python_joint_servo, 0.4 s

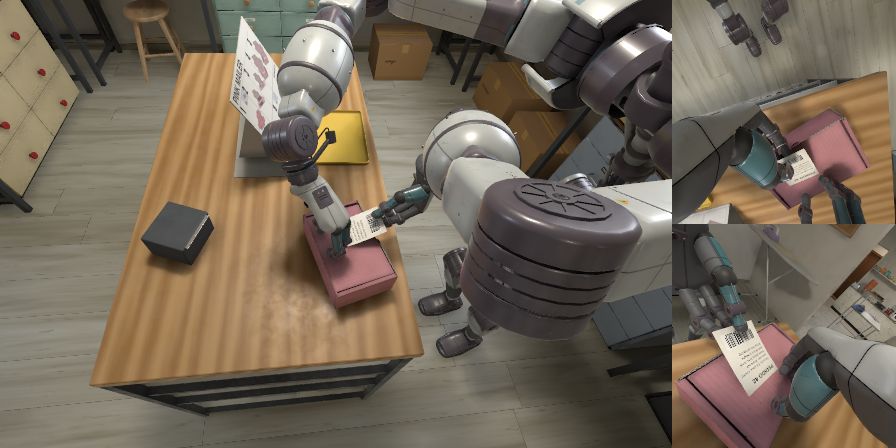R joints 120 45 -110 102 -55 53 111, 634 -90 915, 0 0 -100, -32 95 0, 40, tips 22 28 153, 29 88 155, 6 89 154. L joints 125 4 -115 129 -120 85 135, 499 -103 938, 91 7 -41, 40 3 91, 11, tips 21 -42 153, 30 -74 154, 6 -73 154. Torso joints 456. Base. Camera 774 295 1574, -21 -52 -83, -96 29 6
right.servo_j([2.087, 0.781, -1.926, 1.777, -0.954, 0.933, 1.933])
right.gripper.move(0.040)
right.move_thumb(0.022, 0.028, 0.153)
right.move_index(0.029, 0.088, 0.155)
right.move_middle(0.006, 0.089, 0.154)
left.servo_j([2.182, 0.071, -2.005, 2.249, -2.098, 1.481, 2.355])
left.gripper.move(0.011)
left.move_thumb(0.021, -0.042, 0.153)
left.move_index(0.030, -0.074, 0.154)
left.move_middle(0.006, -0.073, 0.154)
torso.move(0.456)
base.move(0.000, 0.000, 0.000)

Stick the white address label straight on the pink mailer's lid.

right.servo_j([2.078, 0.780, -1.927, 1.770, -0.953, 0.932, 1.923])
right.move_thumb(0.019, 0.028, 0.153)
right.move_index(0.030, 0.088, 0.155)
right.move_middle(0.006, 0.088, 0.155)
left.servo_j([2.178, 0.079, -2.012, 2.233, -2.105, 1.467, 2.337])
left.move_middle(0.005, -0.074, 0.154)
